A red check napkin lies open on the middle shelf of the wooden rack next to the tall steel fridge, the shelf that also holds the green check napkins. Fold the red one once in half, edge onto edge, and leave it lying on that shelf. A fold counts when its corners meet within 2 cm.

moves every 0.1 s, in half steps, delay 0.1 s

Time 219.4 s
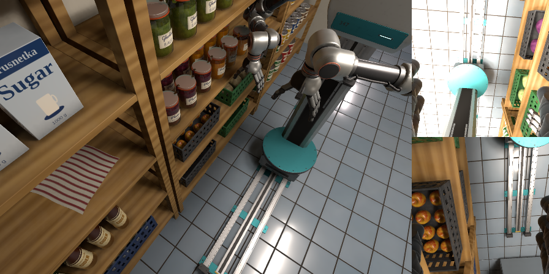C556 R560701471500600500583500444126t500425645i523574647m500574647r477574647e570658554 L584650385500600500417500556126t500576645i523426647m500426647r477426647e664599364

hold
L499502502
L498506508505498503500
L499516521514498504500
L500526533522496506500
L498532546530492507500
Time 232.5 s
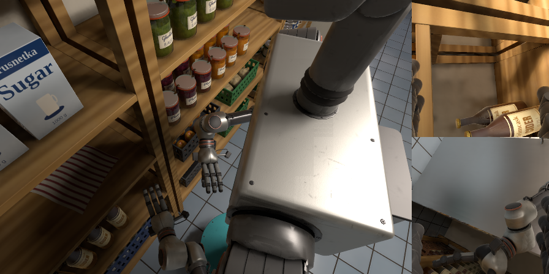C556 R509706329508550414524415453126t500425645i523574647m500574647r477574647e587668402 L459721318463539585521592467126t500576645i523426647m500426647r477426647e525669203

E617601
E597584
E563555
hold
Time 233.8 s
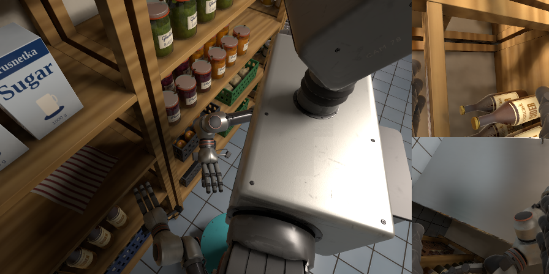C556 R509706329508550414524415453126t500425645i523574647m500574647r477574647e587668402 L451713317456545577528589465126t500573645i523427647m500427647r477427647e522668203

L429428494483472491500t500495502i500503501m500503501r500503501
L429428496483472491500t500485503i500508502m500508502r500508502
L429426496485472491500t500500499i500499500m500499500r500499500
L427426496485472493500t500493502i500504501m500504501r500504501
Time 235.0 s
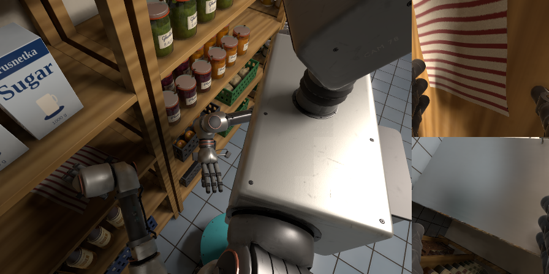C556 R509706329508550414524415453126t500425645i523574647m500574647r477574647e587668402 L403686321452584526574555461120t500569645i523432647m500432647r477432647e479668239

L441516539486488471500
L443518539485488469500
L443518539485486469500
L449516534488488473500
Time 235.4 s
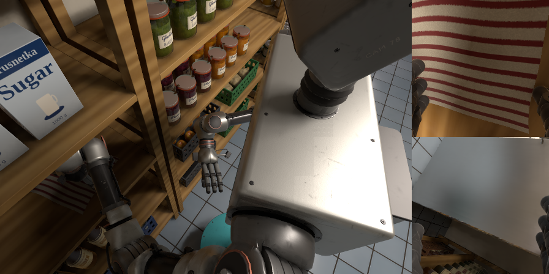C556 R509706329508550414524415453126t500425645i523574647m500574647r477574647e587668402 L391690330472595512588531463121t500570645i523431647m500431647r477431647e465658260

L470510521493492483500
hold
hold
hold
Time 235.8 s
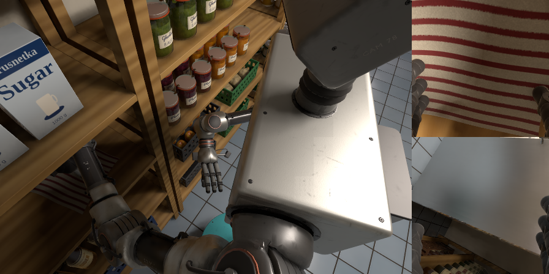C556 R509706329508550414524415453126t500425645i523574647m500574647r477574647e587668402 L385692333482598506592519467121t500570645i523431647m500431647r477431647e457648272

hold
L498502502
L493506509498500494500
L483516517495500484500
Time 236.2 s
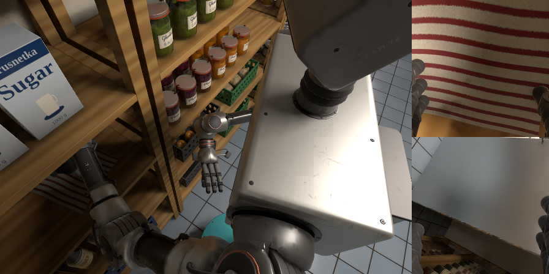C556 R509706329508550414524415453126t500425645i523574647m500574647r477574647e587668402 L385693334483598506593518466121t500570645i523431647m500431647r477431647e457647273

L478522524492500477500
L480526524492502477500e464404579
L485522517495500484500e475412568
L492518505498498494500e489450541
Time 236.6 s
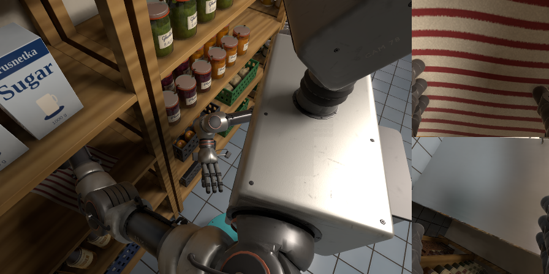C556 R509706329508550414524415453126t500425645i523574647m500574647r477574647e587668402 L381698338498600501594502465121t500570645i523431647m500431647r477431647e451633285

L498512498e497484514
L500506496500500500500e500498502
hold
hold
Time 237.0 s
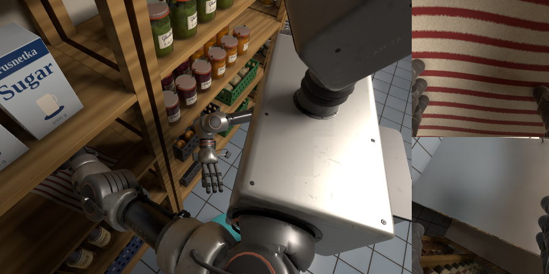C556 R510706329508550414524415453126t500425645i523574647m500574647r477574647e587668402 L381700338500600500594500466121t500570645i523431647m500431647r477431647e450625291

hold
hold
L502502500
L500506500
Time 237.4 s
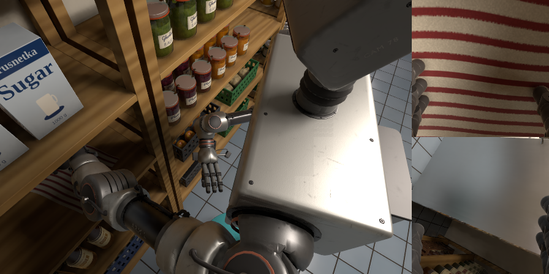C556 R509706329508550414524415453126t500425645i523574647m500574647r477574647e587669402 L381700338500600500594500466121t500570645i523431647m500431647r477431647e450626291

hold
hold
hold
R479498494513498509500t500503500i500497500m500497500r500497500 L510506481500504500500
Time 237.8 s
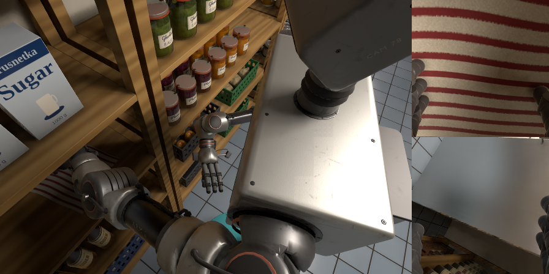C556 R510706329508550414524415453126t500425645i523574647m500574647r477574647e587669402 L381700338500600500594500466122t500571645i523431647m500431647r477431647e450625292

R463496489524494520500t500508500i500492500m500492500r500492500 L521506460500508500500
R459494483528492524500t500512500i500488500m500488500r500488500 L525506440500512500500
R458496481530494522500t500511500i500489500m500489500r500489500 L530506431500514498500
R459496483530494522500t500509499i500489499m500489499r500489499 L536504427500514498500
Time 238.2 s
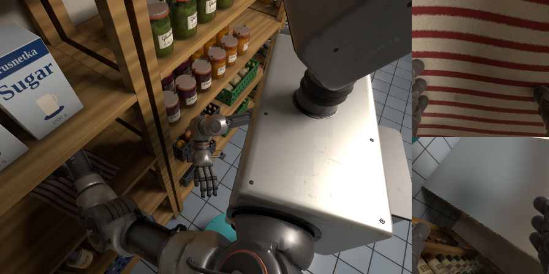C556 R502706327503564424537428441113t500434646i523564647m500564647r477564647e582671401 L385700330500600500591500459122t500571645i523431647m500431647r477431647e451638278

R459496487530494524500t500507500i500489500m500489500r500489500e464516473 L538504427500516500500
R459496487528492524500t500506500i500489500m500489500r500489500e463514469 L536504429500516500500
R459496485528492524500t500506500i500488500m500488500r500488500 L535504433500514498500
R459496483530494524500t500507500i500489500m500489500r500489500 L529504441500512498500
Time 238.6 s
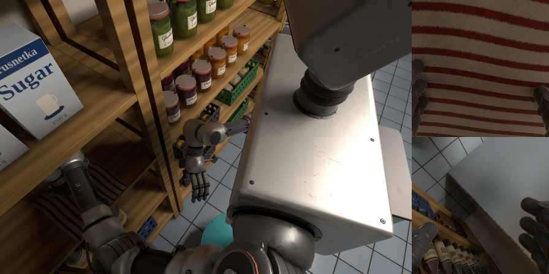C556 R492705324493581441553453429089t500442646i523549647m500549647r477549647e572675394 L394700313500600500586501448122t500571645i523431647m500431647r477431647e457653256

R459496483530494524500t500508499i500488500m500488500r500488500 L524502452500510500500e514518445
R459498485528494522500t500509499i500490500m500490500r500490500 L516490471500506504500e509512457
R459498485528494522500t500510500i500495500m500495500r500495500 L509480485505502508500
R461498485530494524500t500510500i500496500m500496500r500496500 L511478487509500511500
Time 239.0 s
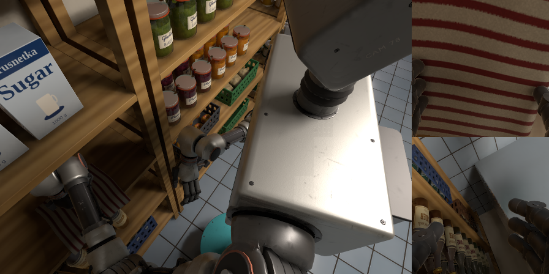C556 R482705321481589459562479425069t500451645i523537647m500537647r477537647e562677388 L398698306496600502583504445122t500571645i523431647m500431647r477431647e460656247

R461498485530494524500t500511500 L516482479511498515500
R461498485528494524500t500501500 L523488464513494517500
R461498483528494524500t500510499i500493499m500493499r500493499 L526492454516494519500
R461498483528494524500t500503500i500499500m500499500r500499500 L528496450516494521500
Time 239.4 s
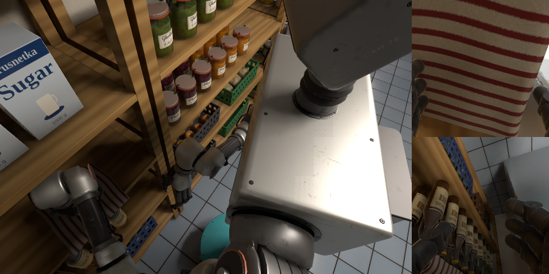C556 R473704318466591478567508427059t500458645i523535647m500535647r477535647e553678384 L402694299483598512583521448122t500571645i523431647m500431647r477431647e469662234

R463498487528494522500t500507499i500497499m500497499r500497499 L526498454516494521500
R477500492517496513500t500501500i500503500m500503500r500503500 L518500472509496513500
Rt500501500 L505500492
hold
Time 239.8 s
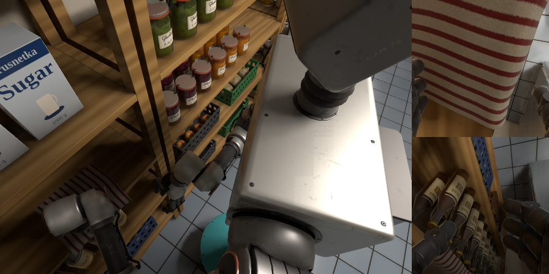C556 R468704316457590489568524431054t500463645i523534646m500534646r477534646e548677381 L406694293472594518582533453122t500571645i523431647m500431647r477431647e478665224

hold
hold
hold
L502500498
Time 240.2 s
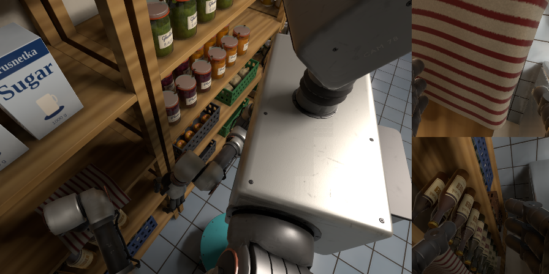C556 R468704317457590489568524431055t500463645i523535646m500535646r477535646e548677381 L405694293473595518582533453122t500571645i523431647m500431647r477431647e477665224

R500500498 L502500498
hold
hold
R486500495511496509500 L511502491508496505500t500496500i500503500m500503500r500503500
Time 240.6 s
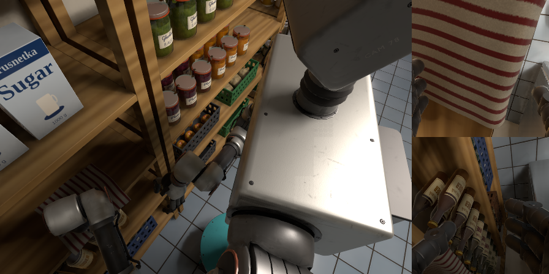C556 R468704316457590489568524431055t500463645i523535646m500535646r477535646e548677381 L406694293473595518582532453122t500571645i523431647m500431647r477431647e478665224

R473502488522494518500 L521504482519494512500t500490500i500508500m500508500r500508500
R468502483526494520500 L524504478521494516500t500487500i500512500m500512500r500512500
R469500485526494522500 L524504476519494516500i500511500m500511500r500511500
R467502487524494522500 L522508478518494519500t500493500i500511500m500511500r500511500
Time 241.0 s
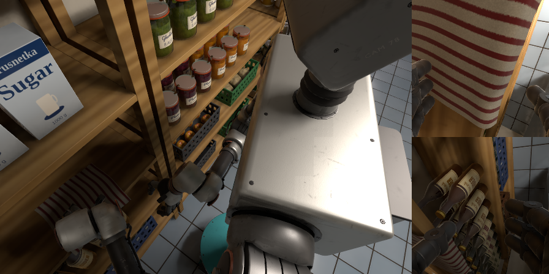C556 R461704313445583502566545440055t500463645i523535646m500535646r477535646e542677378 L410695289462588529580547462100t500559645i523442647m500442647r477442647e490668215

R467504489524494520500 L520510480516496521500t500495500i500511500m500511500r500511500
R467502487524494520500 L520512480516496521500t500495500i500511500m500511500r500511500
R467502487524494520500 L518512478514496523500t500494500i500511500m500511500r500511500
R467504485526494520500 L516514477512498525500t500492500i500512500m500512500r500512500
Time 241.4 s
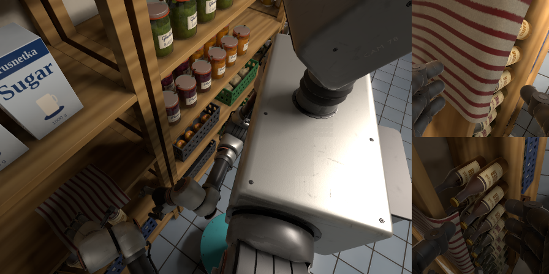C556 R454705311434574512561563451055t500463645i523535646m500535646r477535646e537676375 L414696285450578536573561470084t500555645i523453647m500453647r477453647e502669209

R467504487526494520500 L514514477512498527500t500491500i500510500m500510500r500510500
R467502487524494522500 L510516479510498527500t500490500i500505500m500505500r500505500
R469504488524494520500 L507518481508498527500t500490500i500503500m500503500r500503500
R467504489524494520500 L505522482508496527500t500491500
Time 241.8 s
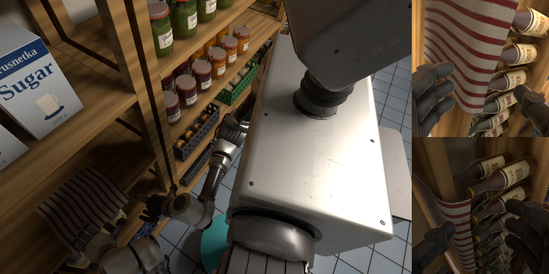C556 R446705308422559522551580467055t500463645i523535646m500535646r477535646e530674371 L416699280435564541560576476066t500546645i523463647m500463647r477463647e518669204

R467506489524494520500 L500524480508494527500t500499500i500503500m500503500r500503500
R469510492518496519500 L490524479506492530500t500490499i500508499m500508499r500508499
R470516502509498517500 L478526482506492530500t500496500i500501500m500501500r500501500
R465512515505500514500 L472520496506494524500t500492499i500503500m500503500r500503500
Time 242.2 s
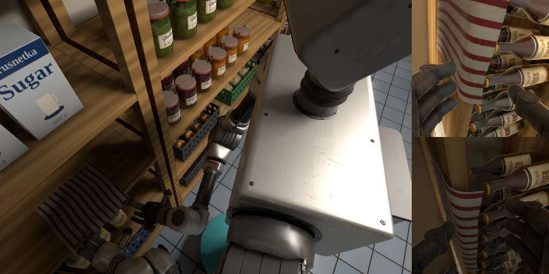C556 R439707307414543528539590482055t500463645i523535646m500535646r477535646e524672366 L415704276422547541543588483054t500539645i523467646m500467646r477467646e533671210

R462508523505500510500 L467512513505498516500t500499500i500497500m500497500r500497500
R460504527 L462504521503498510500t500501500m500497500r500497500
R462500525502500502500 L464500523i500497500
R477496514500500502500 L479496516
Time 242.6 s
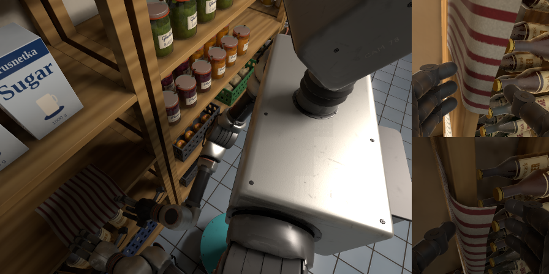C556 R431708312412537529533593484055t500463645i523535646m500535646r477535646e520670367 L407706278416537541534593486053t500536645i523466647m500466647r477466647e534675221

R494490504 L494490504502500500500
R506480498 L502482498
R509470493 L506478498
R515464491 L508472495
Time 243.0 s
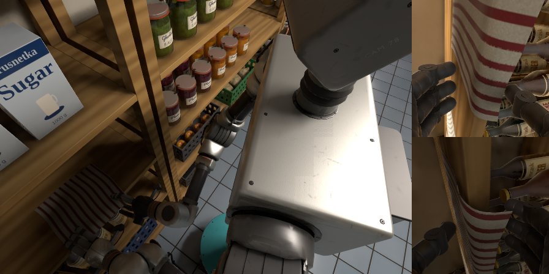C556 R430705312411536529533593484055t500463645i523535646m500535646r477535646e519670368 L406703280416536541534593487055t500537645i523465647m500465647r477465647e531675222

R517464489 L507470493
R511478491 L506480496
R506492496
hold
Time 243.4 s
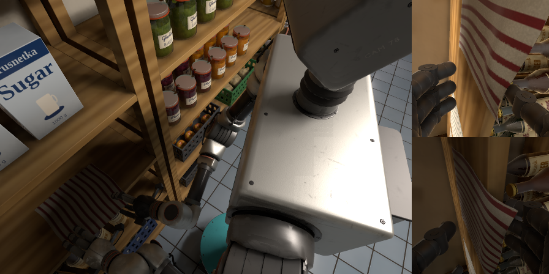C556 R432699310411536529533593484055t500463645i523535646m500535646r477535646e520670369 L407698279416536541534593487055t500537645i523465647m500465647r477465647e532674219

hold
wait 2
R500500500
hold
L498500502
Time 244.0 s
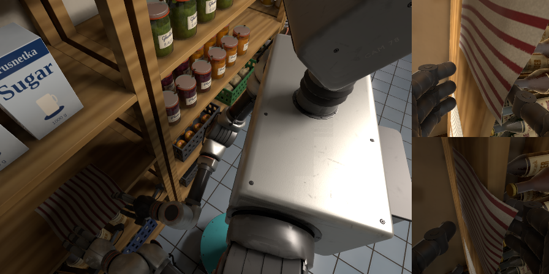C556 R432699310411536529533593484055t500463645i523535646m500535646r477535646e520670369 L407698279416536541534593487055t500537645i523465647m500465647r477465647e532674219

hold
L500500500
hold
Lt500482500i500510501m500510501r500510501
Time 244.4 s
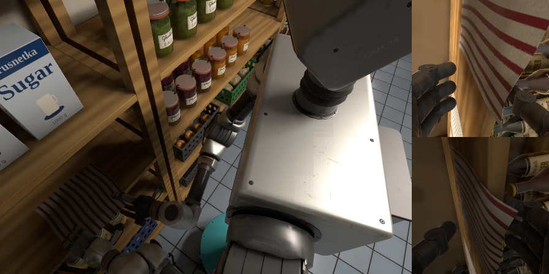C556 R432699310411536529533593484055t500463645i523535646m500535646r477535646e520670369 L407698279416536541534593487055t500537645i523465647m500465647r477465647e532674219

Lt500484501i500509501m500508502r500509501
Lt500484501i500510501m500508502r500510501
Lt500484499i500511500m500510500r500511500
Lt500484498i500511499m500511499r500511499
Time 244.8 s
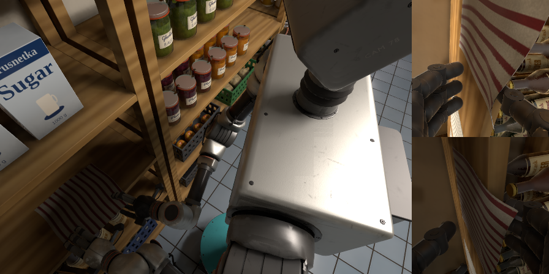C556 R432699310411536529533593484055t500463645i523535646m500535646r477535646e520670369 L407698279416536541534593487032t500522646i523474648m500472648r477474648e532674219

Li500510499m500512499r500510499
Lm500511499
Lm500511499
Lm500510498
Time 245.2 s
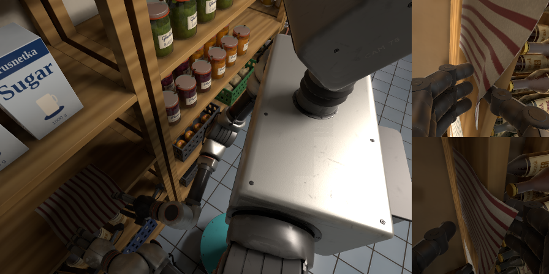C556 R432699310411536529533593484055t500463645i523535646m500535646r477535646e520670369 L407698279416536541534593487006t500509644i523484647m500486647r477484647e532674219

hold
hold
hold
Rt500509500i500491500m500491500r500491500
Rt500515502i500492502m500493502r500492502
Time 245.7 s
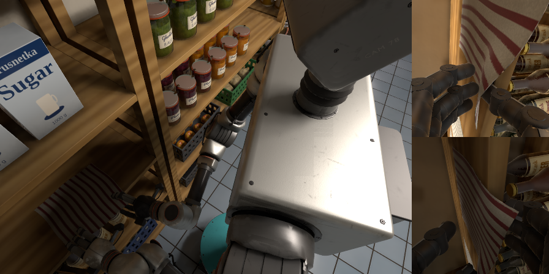C556 R432699310411536529533593484053t500464645i523534646m500534646r477534646e520670369 L407698279416536541534593487000t500508644i523485647m500491647r477485647e532674219

Rt500515501m500493502
Rt500516500i500492501m500492501r500492501
Rt500517498i500490500m500490500r500490500
Rt500515498i500489499m500489499r500489499
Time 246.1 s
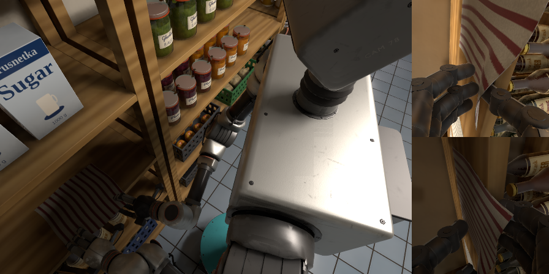C556 R432699310411536529533593484025t500482646i523524648m500524648r477524648e520670369 L407698279416536541534593487000t500508644i523485647m500491647r477485647e532674219

Ri500489499m500489499r500489499
Ri500491499m500489499r500491499
Rm500489498
Rm500491498
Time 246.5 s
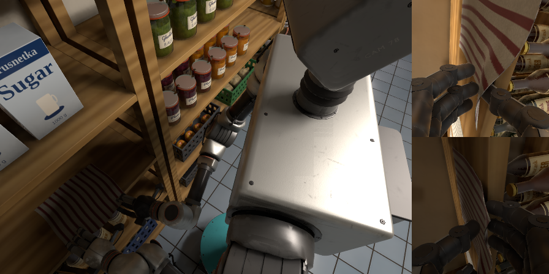C556 R432699310411536529533593484003t500491644i523513647m500512647r477513647e520670369 L407698279416536541534593487000t500508644i523485647m500491647r477485647e532674219

hold
hold
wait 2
R528498480 L534498477
R555494463 L563496457
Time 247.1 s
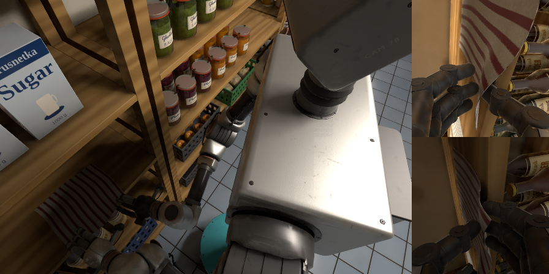C556 R432699310411536529533593484000t500491644i523512647m500509647r477512647e520670369 L407698279416536541534593487000t500508644i523485647m500491647r477485647e532674219

R551488466 L561490459
R530480479500500500500 L536482475
R498460502498500494500 L500464502498500494500
R470444525495500486500 L470446525493500487500
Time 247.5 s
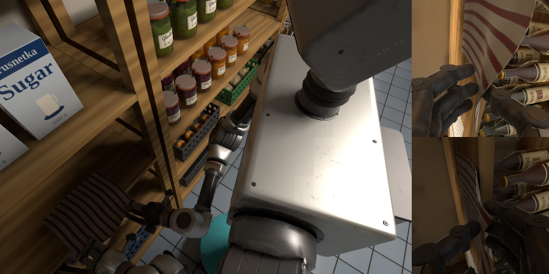C556 R442696304411536528533593484000t500491644i523512647m500509647r477512647e524672365 L419695271416536541534593487000t500508644i523485647m500491647r477485647e543670213

R445444543490500481500 L447442540490500481500
R434452552488500477500 L438452549490500475500
R430468556488500475500e460480527 L432468556490500471500
R430484558488500473500 L432482556490500471500
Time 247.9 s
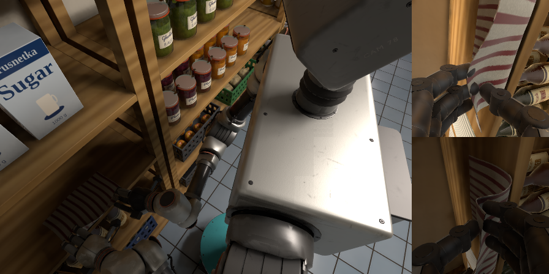C556 R432685312417550525545587479000t500491644i523512647m500509647r477512647e519670370 L409685279422549538546587482000t500508644i523485647m500491647r477485647e522671209

R438500551485500469500 L440500549487500469500
R449514540485500467500 L449516540487502465500
R458524531485500467500 L458524531487502465500
R462528527485500469500 L464526527487500465500
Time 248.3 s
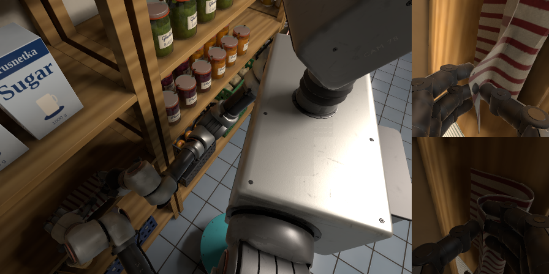C556 R419685323431570519564571470000t500491644i523512647m500509647r477512647e512665373 L396685289436569533565572475000t500508644i523485647m500491647r477485647e495671219

R466530527483500469500 L466530525485500465500
R468532527483500467500 L468532525485500467500
R470538523485500467500 L470538523487500467500
R473538518485500469500 L473538518487500469500
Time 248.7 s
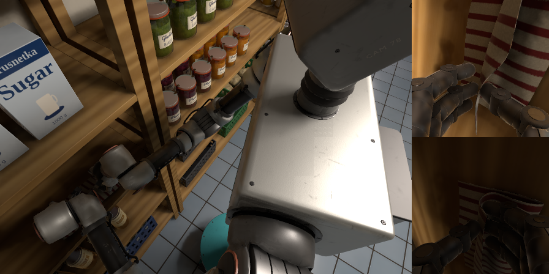C556 R411692328450586510578550463000t500491644i523512647m500509647r477512647e505661373 L389692295456586525581550468000t500508644i523485647m500491647r477485647e478667230

R485522511490500481500 L485522509492500481500
R496506502 L496506502
hold
L502498498500500500500
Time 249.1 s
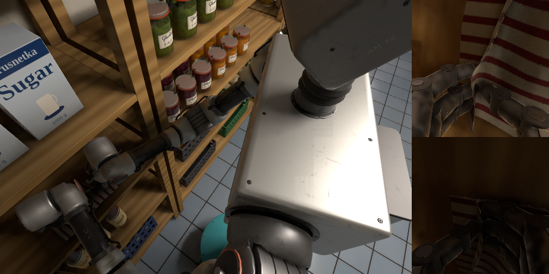C556 R408698331464593504585535460000t500491644i523512647m500509647r477512647e501658372 L385698297470593520587535466000t500508644i523485647m500491647r477485647e470663237

hold
hold
hold
hold
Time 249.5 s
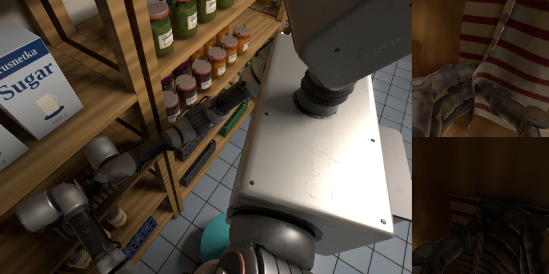C556 R408698331463593504585535460000t500491644i523512647m500509647r477512647e501658372 L385698297470593520587535466000t500508644i523485647m500491647r477485647e470663237

R500500502 L500500500
hold
hold
hold
